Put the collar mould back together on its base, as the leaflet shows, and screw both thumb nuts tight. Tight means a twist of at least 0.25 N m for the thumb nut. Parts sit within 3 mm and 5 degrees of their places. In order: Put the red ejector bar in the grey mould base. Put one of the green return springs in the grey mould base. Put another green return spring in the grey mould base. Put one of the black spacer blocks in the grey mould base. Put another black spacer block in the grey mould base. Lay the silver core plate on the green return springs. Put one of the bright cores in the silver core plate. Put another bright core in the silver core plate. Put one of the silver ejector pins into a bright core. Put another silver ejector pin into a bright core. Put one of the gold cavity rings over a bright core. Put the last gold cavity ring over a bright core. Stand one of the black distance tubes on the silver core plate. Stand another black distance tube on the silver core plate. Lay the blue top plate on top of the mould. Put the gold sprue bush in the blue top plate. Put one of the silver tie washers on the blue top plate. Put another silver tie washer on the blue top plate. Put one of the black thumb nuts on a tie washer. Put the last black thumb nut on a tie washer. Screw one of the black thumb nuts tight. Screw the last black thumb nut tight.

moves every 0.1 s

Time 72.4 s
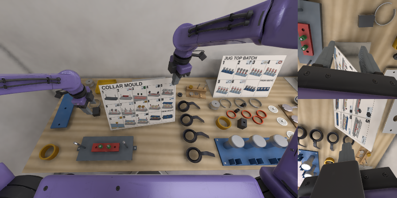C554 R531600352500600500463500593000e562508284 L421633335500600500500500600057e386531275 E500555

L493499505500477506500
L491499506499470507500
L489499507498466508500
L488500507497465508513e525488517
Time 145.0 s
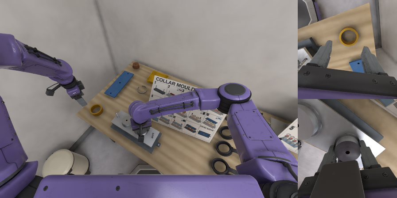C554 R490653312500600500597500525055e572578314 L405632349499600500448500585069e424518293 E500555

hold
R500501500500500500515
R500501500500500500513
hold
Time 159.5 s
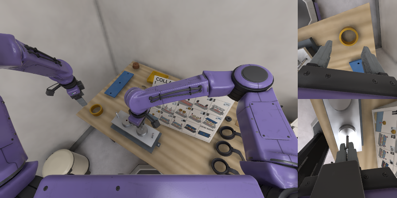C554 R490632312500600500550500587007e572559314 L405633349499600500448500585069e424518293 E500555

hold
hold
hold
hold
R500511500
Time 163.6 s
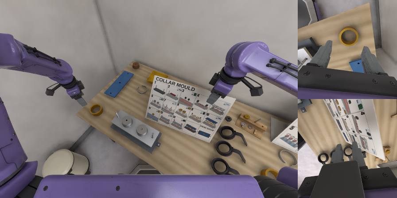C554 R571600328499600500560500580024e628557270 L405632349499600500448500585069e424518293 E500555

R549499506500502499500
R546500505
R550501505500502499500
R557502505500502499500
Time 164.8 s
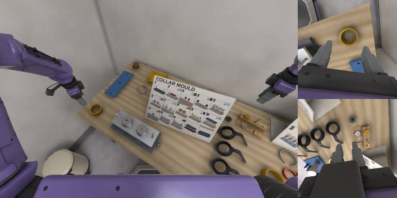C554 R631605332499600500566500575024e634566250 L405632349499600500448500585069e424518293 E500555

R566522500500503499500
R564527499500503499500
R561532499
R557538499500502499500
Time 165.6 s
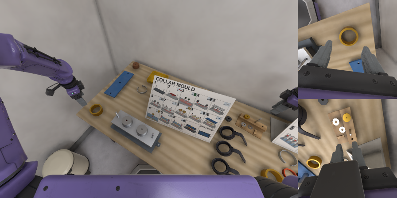C554 R666631332499600500570501572024e633567255 L405632349499600500448500585069e424518293 E500555

R512547500
R506536501501502499500
R501521501
R500510501
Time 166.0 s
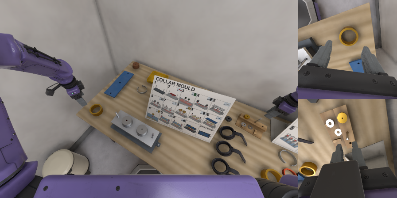C554 R669643332500600500571500570024e633568258 L405632349499600500448500585069e424518292 E500555

R499503500500500499500
hold
hold
hold
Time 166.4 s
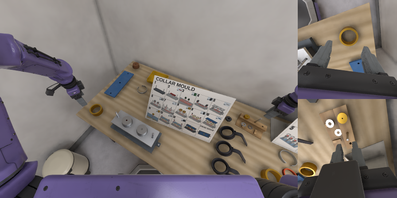C554 R668643332500600500571500570024e633568258 L405632349499600500448500585069e424518293 E500555

R500510500
R500520501e498505507
R501529500e497507510
R500531501e496509511
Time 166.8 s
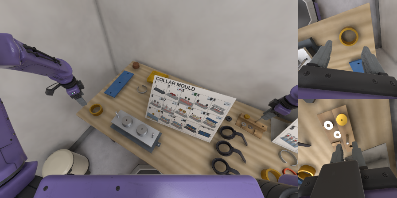C554 R669649332500600500571500570024e632568260 L405632349499600500448500585069e424518292 E500555

R501525500
R499518500
R500509500
hold
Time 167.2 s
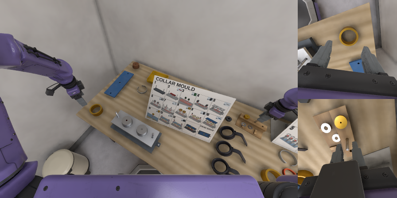C554 R668655332500600500571500570024e632571262 L405632349499600500448500585069e424518292 E500555

hold
hold
R500500500500500501476
hold
hold
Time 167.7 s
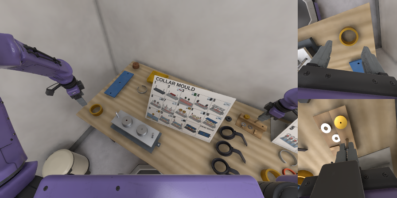C554 R669656332500600500571500570007e632571263 L405632349499600500448500585069e424518293 E500555

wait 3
R500499500
R500491500
R500482500
R500473499
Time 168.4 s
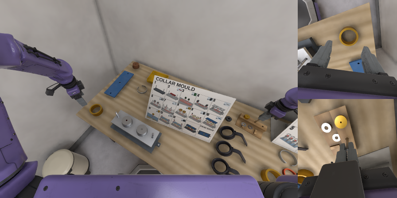C554 R669654332500600500571500570007e632570262 L405632349499600500448500585069e424518292 E500555

R499468499
R493465498500499500500
R485464497
R473460494500498500500
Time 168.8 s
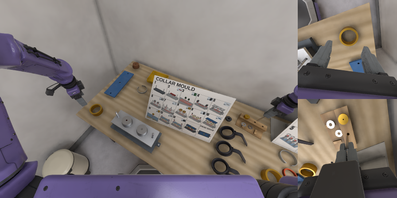C554 R667643332500600500571500571007e633569257 L405632349499600500448500585069e424518293 E500555

R463457492500498500500
R455455490499497500500
R450455489499497500500
R449457489499497501500
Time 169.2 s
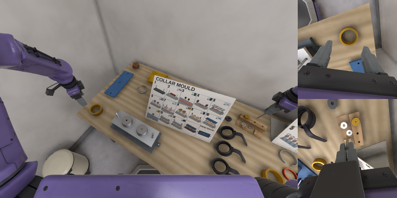C554 R654628329501600501569499573007e634569247 L405632349499600500448500585069e424518293 E500555

R451460490499497501500
R458467491
R467475492499498501500
R479484495
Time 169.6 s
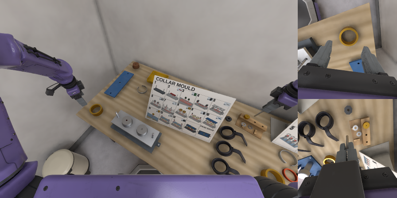C554 R641617326501600501567499574007e635570242 L405632349499600500448500585069e424518293 E500555

hold
hold
hold
hold
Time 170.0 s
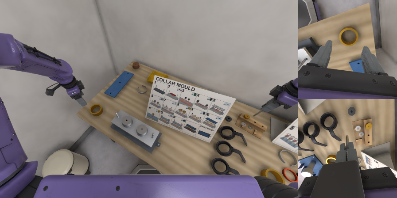C554 R637614325500600500566500575007e634570242 L405632349499600500448500585069e424518293 E500555

B501500505
B503500519
R499500501 L499500500 B506500538
L498501500500499499500 B508500556
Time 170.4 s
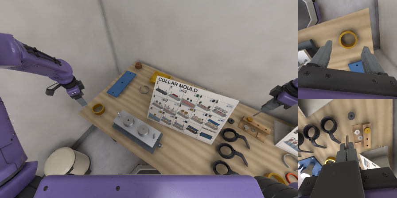C554 R637615325499600500566500575007e634570242 L404632349499600500448499585069e423518293 E500555

R497500503 B510501563
R497499502500499499500 L497501500 B510501561
B508500547
R501500498 L501499499 B504500528
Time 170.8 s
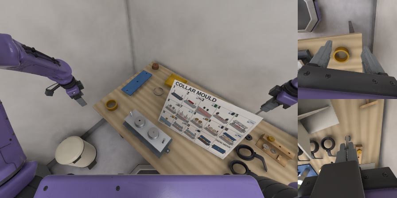C554 R637614325500600500566500575007e635570244 L404632348500600500447500585069e423518291 E500555

hold
R503500496 L503498499
hold
R500500500500501500500
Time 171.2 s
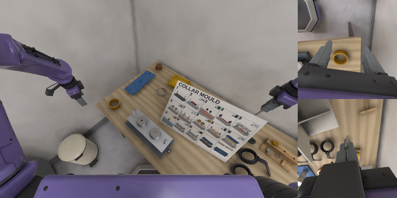C554 R637614325500600500566500575007e634570242 L404632349500600500447500585069e423518293 E500555

hold
hold
hold
hold
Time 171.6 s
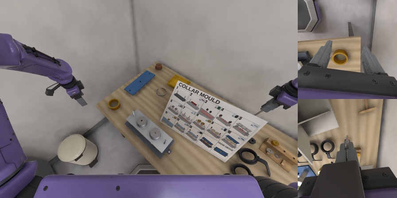C554 R637614325500600500566500575007e635570241 L405632349500600500447500585069e424518292 E500555

hold
hold
R499490500
R498480500
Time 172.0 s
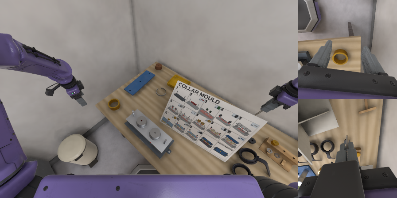C554 R637614325500600500566500575007e635570241 L405632349500600500447500585069e423518292 E500555

R495464500
R491454500
R481446501
R470445501
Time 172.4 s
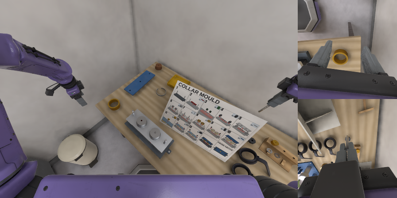C554 R635603325500600501566499575007e634568244 L404632349500600500447500585069e423518292 E500555

R457450502
R448458502
R441468502
R436477502
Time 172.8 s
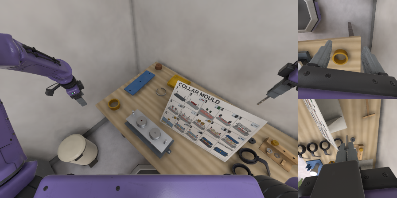C554 R619586326501600501566499575007e634564250 L405632349500600500447500585069e423518292 E500555

R433486502
R431492502
R430498501
R430501501
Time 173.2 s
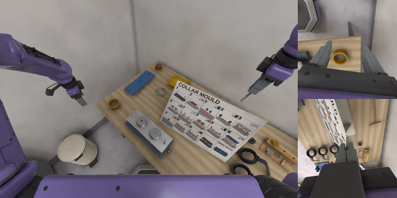C554 R597582326501600500566499575007e633560258 L405632349500600500447500585069e423518292 E500555

R431504500
R432507501e488488533
R437509500e486490534
R443510500e486492532
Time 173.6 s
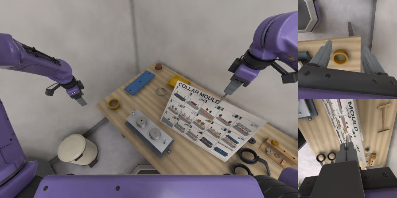C554 R575584326501600500566499575007e629555268 L405632349500600500447500585069e424518292 E500555

R450509500e486492528
R455509500e485493527
R452510500
R446512500
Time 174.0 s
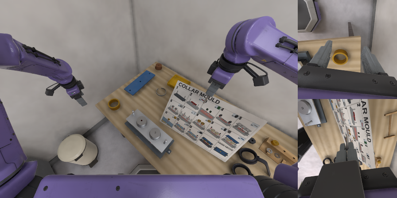C554 R561586326501600500566499575007e624552278 L405632349500600500447500585069e423518292 E500555

R439515499
R435516499e466493541
R433518499500500501500e462496542
R433519499e457499542
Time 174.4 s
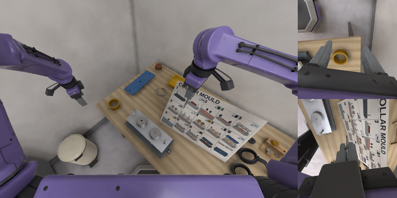C554 R538591326501600500566499575007e613549291 L405632349500600500447500585069e424518292 E500555

R433521499e453500540
R434523499e453502536
R435525498e450504533
R436528498e448508530
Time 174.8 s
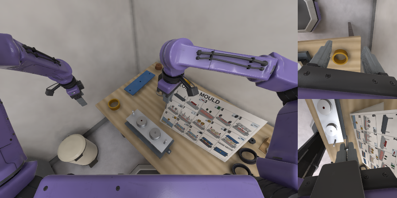C554 R519598326501600500566500575007e597549303 L405632349500600500447500585069e423518292 E500555

R438531498e447512527
R441536499e449517523
R448541499e453523519
R457545499
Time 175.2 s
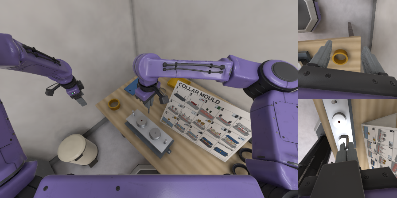C554 R497610325501600500566500575007e580554312 L405632349500600500447500585069e424518292 E500555

R470543499
R482537499
R492524499
hold
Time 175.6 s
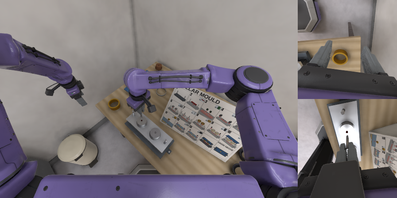C554 R489622325501600500566500575007e572560314 L405632349500600500447500585069e424518292 E500555

hold
R500501500
hold
hold
R501501500
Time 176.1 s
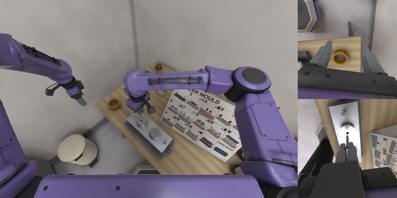C554 R489623325500600500566500575007e572561314 L405632349500600500447500585069e424518292 E500555

hold
R501503500
R500505500e502506500
R500506500e499509501
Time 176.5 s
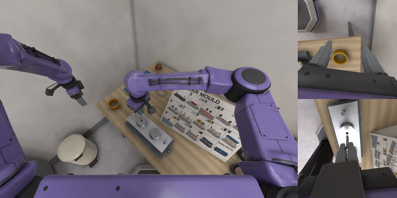C554 R489624325500600500566500575007e572561314 L405632349500600500447500585069e423518292 E500555

R500507499e499509501
R500506500e501504500
R500508500
R500507500
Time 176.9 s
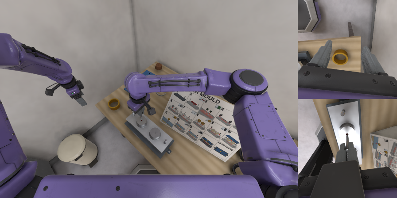C554 R489626325500600500566500575007e572563314 L405631349500600500447500585069e423517292 E500555

R500506499
R500507500
R500507499
R500507500
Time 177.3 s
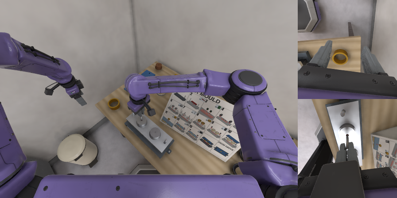C554 R489628325500600500566500575007e572564314 L405631349500600500447500585069e424517292 E500555

R500507500
R501507500
R501507500
R501506500
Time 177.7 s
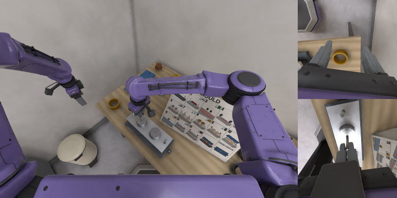C554 R489631325500600500566500575007e572565314 L405631349500600500447500585069e424517292 E500555

R500504500
hold
hold
hold
R500510500
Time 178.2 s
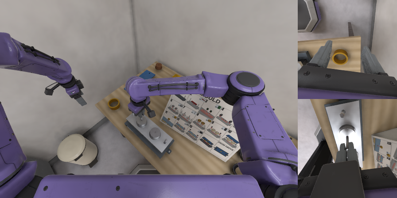C554 R489631325500600500566500575007e572565314 L405631349500600500447500585069e424517292 E500555

R500522500
R500534499e499520500
R500538499e498523500
R500533499e500522499
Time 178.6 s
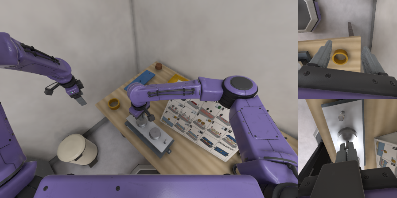C554 R489641325500600500566500575007e571570315 L405631349500600500447500585069e424517292 E500555

R500524500
R500513500
hold
hold
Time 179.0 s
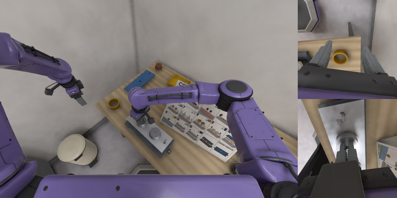C554 R489647325500600500566500575007e570574314 L405631349500600500447500585069e424517292 E500555

hold
R500499499500500500514 L509505505
R500498499500500500513 L520511510
R501492500 L534519518
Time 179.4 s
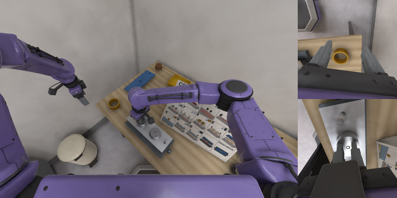C554 R489646325500600500566500575020e571574315 L408633351500600500447500585069e425518293 E500555

R503484501 L544524523500500500525
R511477504500502500500 L551529526
R521474507500504500500e522484497 L554532527
R537474512500506500500e536486493 L552534526
